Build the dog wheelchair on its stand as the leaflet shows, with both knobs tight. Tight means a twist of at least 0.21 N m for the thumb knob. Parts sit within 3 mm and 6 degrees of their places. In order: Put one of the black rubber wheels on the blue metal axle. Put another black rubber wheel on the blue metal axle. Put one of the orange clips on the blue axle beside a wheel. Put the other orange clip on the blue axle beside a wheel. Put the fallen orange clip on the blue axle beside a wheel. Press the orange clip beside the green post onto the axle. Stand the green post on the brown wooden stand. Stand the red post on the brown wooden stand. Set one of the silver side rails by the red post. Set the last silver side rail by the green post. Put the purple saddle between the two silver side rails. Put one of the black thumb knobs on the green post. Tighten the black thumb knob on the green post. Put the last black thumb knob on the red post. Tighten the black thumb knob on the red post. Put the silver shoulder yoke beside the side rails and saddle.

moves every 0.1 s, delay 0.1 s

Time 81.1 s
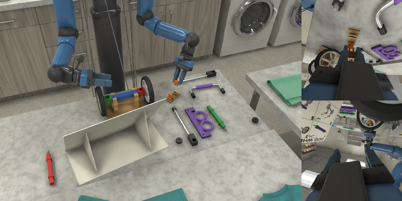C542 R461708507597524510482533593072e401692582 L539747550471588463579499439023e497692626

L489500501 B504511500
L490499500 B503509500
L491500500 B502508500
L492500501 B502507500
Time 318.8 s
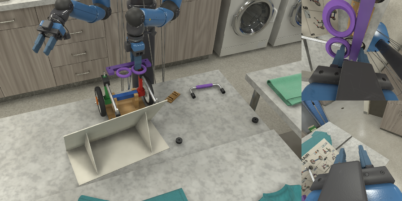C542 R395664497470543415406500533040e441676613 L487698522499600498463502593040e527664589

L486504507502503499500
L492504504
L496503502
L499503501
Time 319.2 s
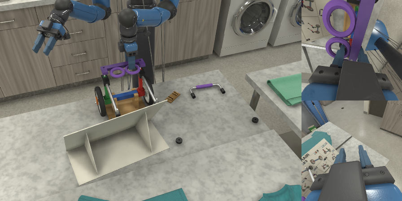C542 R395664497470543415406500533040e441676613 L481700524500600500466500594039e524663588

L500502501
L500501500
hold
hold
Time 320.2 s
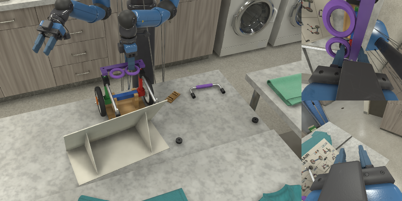C542 R395664497470543415406500533040e441676613 L481701524500600500467500594039e524663588

L500501500
hold
L500501501
L500501501
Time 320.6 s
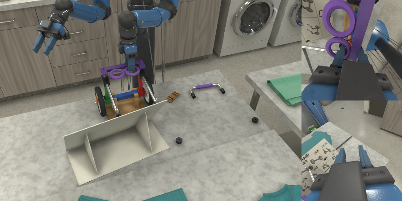C542 R395664497470543415406500533040e441676613 L481702524500600500467500594039e524663588

L500501500
L500501500
L500502500
L500503500
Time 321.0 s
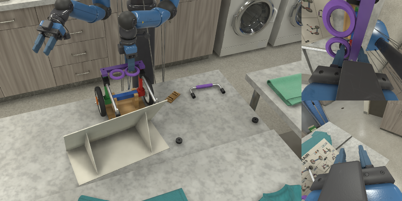C542 R395664497470543415406500533040e441676613 L481702524500600500467500594039e524663588

L501503500
L500503500
L500503500
L500503500
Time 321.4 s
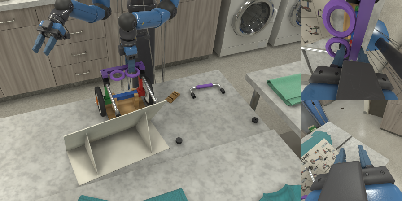C542 R395664497470543415406500533040e441676613 L481704524500600500467500594039e524663589

L500504501
L500504501
L500504500
L500504500
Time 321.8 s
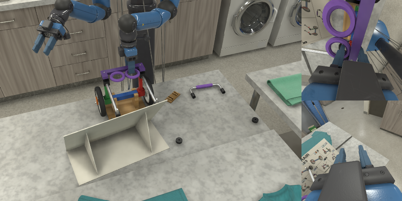C542 R395664497470543415406500533040e441676613 L481706524500600500467500594039e524664589

L500503500
L500502500
L500502500
hold
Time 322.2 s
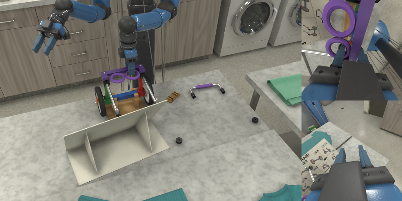C542 R395664497470543415406500533040e441676613 L481708524500600500467500594039e524664589

L501501501
hold
L500501500
hold
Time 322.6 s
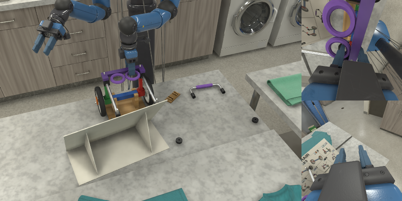C542 R395664497470543415406500533040e441676613 L481708524500600500467500594039e525664590

L500501500
hold
L500502501
hold
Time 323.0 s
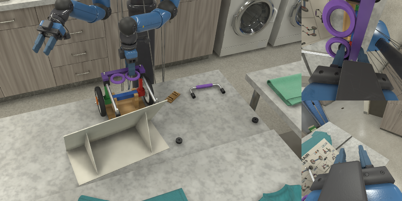C542 R395664497470543415406500533040e441676613 L481709524500600500467500594039e525664589

L500500500
hold
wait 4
L500500500500500500514
hold
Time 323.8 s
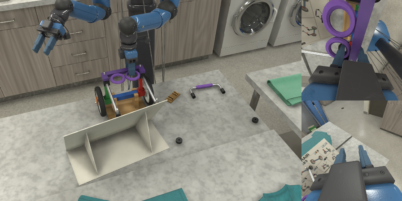C542 R395664497470543415406500533040e441676613 L481709524500600500467500594039e525664589

hold
hold
hold
hold
L500498501
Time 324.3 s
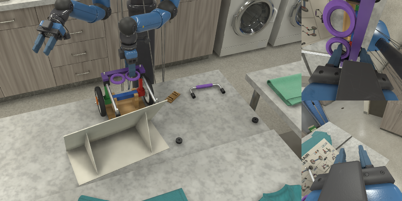C542 R395664497470543415406500533040e441676613 L481709524500600500467500594053e525664589

L500496500
L500493500
L500490499
L501487498
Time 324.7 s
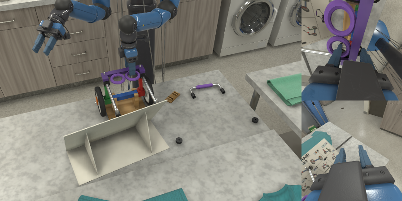C542 R395664497470543415406500533040e441676613 L481706524500600500467500594053e524664589

L502486497499499500500
L506487494
L511489490499497501503
L516490485498495502500
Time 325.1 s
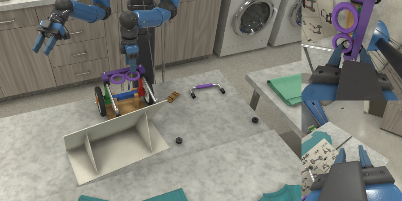C542 R395664497470543415406500533040e441676613 L483701522500600499466501594053e524663588

L519492482497494501497
L523493479497493501500
L527493477498492501500
L530492477499491501500
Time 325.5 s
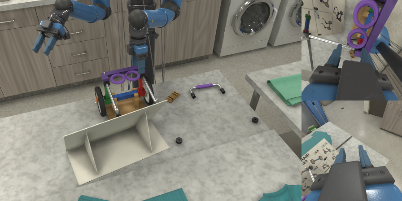C542 R395664497470543415406500533040e441676613 L492697513498600495456504590056e527663585

L532490477500491500500
L533489476501491499500
L533489476501491500500
L533490475501491500500
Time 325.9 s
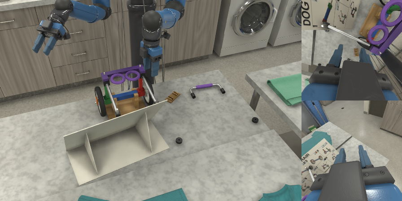C542 R395664497470543415406500533040e441676613 L506693502498600495444503583050e532660578

L532490474501490499503
L531491474500490499500
L531491474500491500500
L532490474501491500495
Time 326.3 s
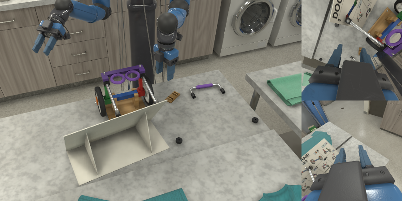C542 R395664497470543415406500533040e441676613 L521689491499600496433502574053e536654569

L532490475501491499494
L532491475501492499500
L532492474501492500500
L528493476501492500500
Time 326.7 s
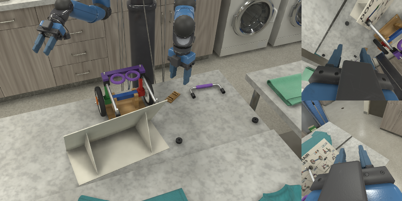C542 R395664497470543415406500533040e441676613 L535685479500600499423501564050e542645559

L523493480501494500500
L515494486500496500500
L508496492500497499500
L504498497
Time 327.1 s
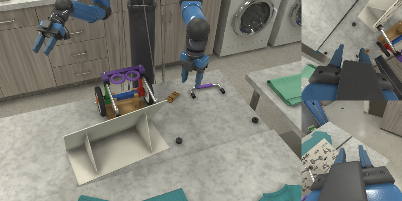C542 R395664497470543415406500533040e441676613 L544683471500600500418500558047e547635551

L501498499499500500503
hold
hold
hold
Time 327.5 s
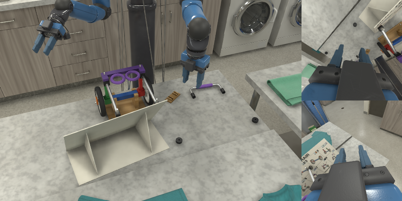C542 R395664497470543415406500533040e441676613 L544682471500600500418500557047e547633550

L500500500500500500497
hold
hold
hold
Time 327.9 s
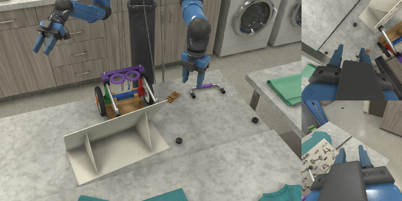C542 R395664497470543415406500533040e441676613 L544682470500600500418500557047e547633550

R500502500 L500502501
R500505500e500506500 L500505501e500505500
R500509501e500511500 L500509500e500510499
R500513500e500515500 L500513500e500514499
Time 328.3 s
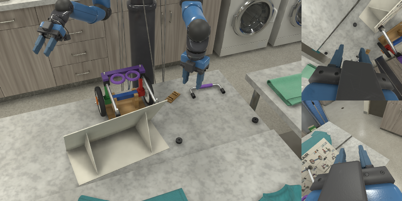C542 R395666497470543415406500533040e441677613 L544684471500600500418500557047e547634550

R500517500e500517500 L500517500e500517500
R500520500e500519501 L500521500e500519500
R500523500e501520502 L500523500e500520500
R500524500e501520502 L500523500e500520500
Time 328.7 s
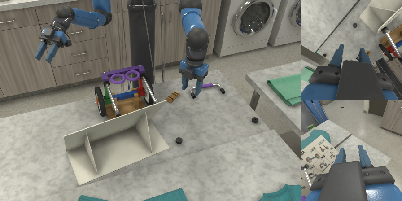C542 R395675497470543415406500533040e441684613 L544693471500600500418500557047e547642550

R500521501e500520501 L500520500e500520500
R500519501e500520500 L500519500e500520500
R500519500e500520500 L500520500e500520500
R500520500e500520500 L500521501e500520500
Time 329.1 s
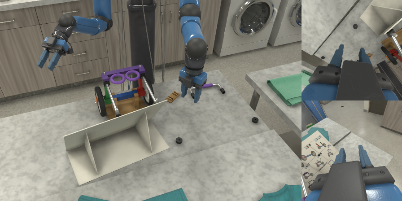C542 R395685497470543415406500533040e441693614 L544702470500600500418500557047e547651550

R500519500e500520500 L500518500e500519500
R500519500e500520500 L500518500e500519500
R500518500e500520500 L500519500e500519500
R500518500e500520500 L500519501e500519500
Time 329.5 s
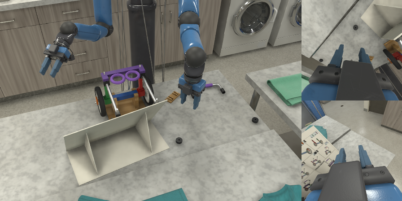C542 R395693497470543415406500533040e441702614 L544711471500600500418500557047e547660550

R500518501e500520500 L500518500e500519500
R500520501e500520500 L500519500e500519500
R500520500e500520500 L500519500e500520500
R500519500e500520499 L500519501e500520500
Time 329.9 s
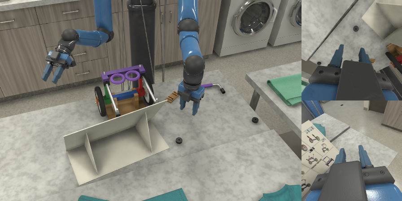C542 R395702497470543415406500533040e441711614 L544720471500600500418500557047e547668550

R500520500e500520500 L500520500e500520500
R500519500e500520500 L500520500e500519500
R500518500e500520500 L500518500e500519500
R500519500e500520500 L500519500e500519500
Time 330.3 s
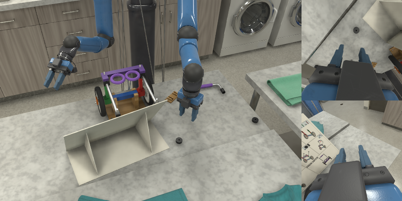C542 R395711497470543415406500533040e441720614 L544729470500600500418500557047e547677550

R500519501e500520500 L500519500e500519500
R500519501e500520500 L500519501e500520500
R500520500e500520500 L500519501e500520500
R500519500e500520500 L500519500e500519500
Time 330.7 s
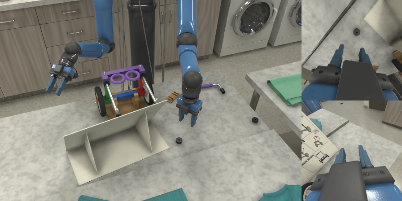C542 R395720497470543415406500533040e441728614 L544737471500600500418500557047e547686550

R501518500e500520500 L500519500e500519499
R500519500e500520500 L500519500e500519500
R500519500e500520500 L500519500e500519500
R500519500e500520500 L500519500e500520500
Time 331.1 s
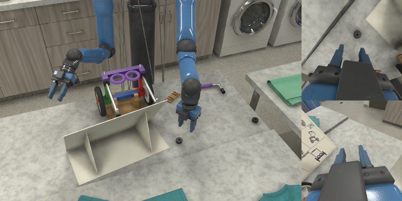C542 R395729497470543415406500533040e441737614 L544746470500600500418500557047e547695550

R500519500e500520500 L500519501e500520500
R500519501e500520500 L500519501e500519500
R500517501e500520499 L500518500e500519499
R500514500e499520497 L500514500e500519499
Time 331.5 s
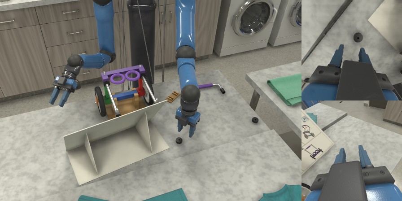C542 R395737497470543415406500533040e441746614 L544755471500600500418500557047e547704550

R500510500e499515498 L500509500e500514499
R500506500 L500505500
hold
hold
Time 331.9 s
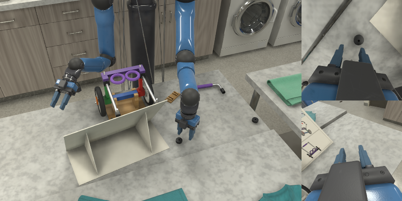C542 R395741497470543415406500533040e441752613 L544758470500600500418500557047e547710550

hold
hold
hold
L499501500
L497501500
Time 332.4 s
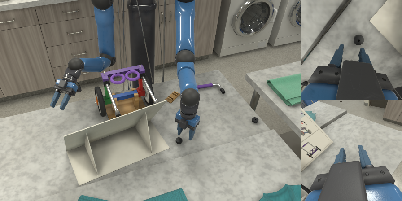C542 R395741497470543415406500533040e441752613 L544759470500600500418500557047e547709550

L495501499
L495501498
L495501498
L495501498
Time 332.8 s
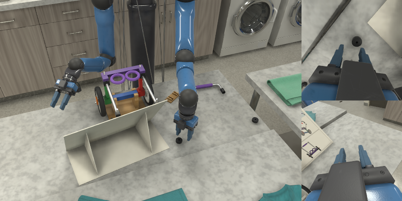C542 R395741497470543415406500533040e441752613 L542759470500600500418500557047e546709550

L495501498
L495501498
L495501498
L495501498501499500500
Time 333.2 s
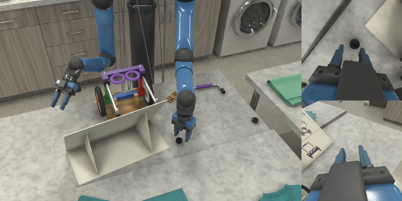C542 R395741497470543415406500533040e441752613 L540760469500600500418500557047e545707549

L495501498501499500503
L496503498500500500500
L496503499
L497503499500500500497
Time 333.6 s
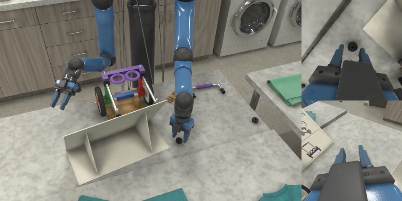C542 R395741497470543415406500533040e441752613 L538761468500600501418500557048e544705547

L498505499
L499506500
L500505500500500500497
L500505500
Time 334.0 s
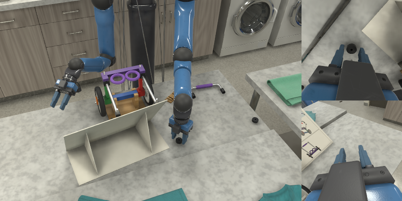C542 R395741497470543415406500533040e441752613 L537763468500600501418500557043e543704547

L500505500
L500506501
L500505501
L500504500
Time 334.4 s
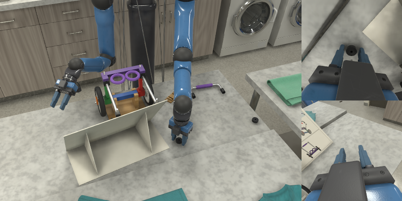C542 R395741497470543415406500533040e441752613 L537766468500600501417500556043e543704547

hold
hold
L500499500500500500497
L499499500500500500493
hold
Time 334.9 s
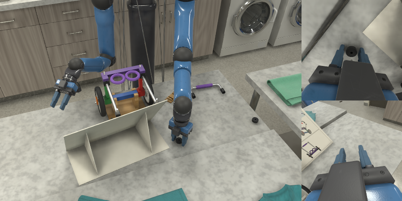C542 R395741497470543415406500533040e441752613 L537766468500600501417500556043e543704547

L500500500
hold
hold
L500500500500500500482
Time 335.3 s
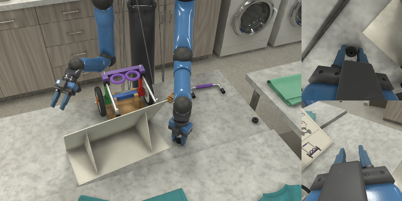C542 R395741497470543415406500533040e441752613 L537766468500600501417500556036e543704547

hold
hold
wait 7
L500498500
L501496500
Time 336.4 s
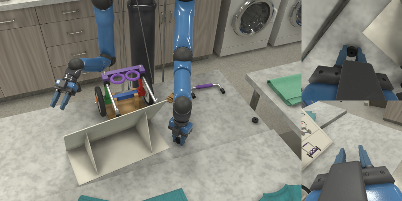C542 R395741497470543415406500533040e441752613 L537766468500600501417500556029e543703547

L503494501
L505491503
L507491504
L509492505
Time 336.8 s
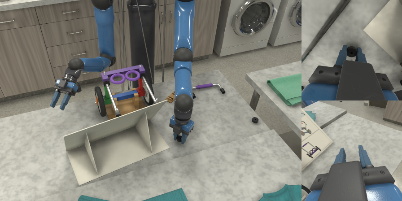C542 R395741497470543415406500533040e441752613 L539763468500600501418500557029e544705547

L510493506
L510495506
L508496504
L505497502
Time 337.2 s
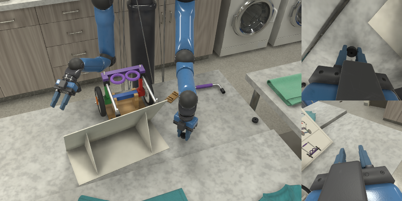C542 R395741497470543415406500533040e441752613 L543761471500600501417500556029e546709550

L502498501
hold
hold
R500499501
R500497501 L500498500
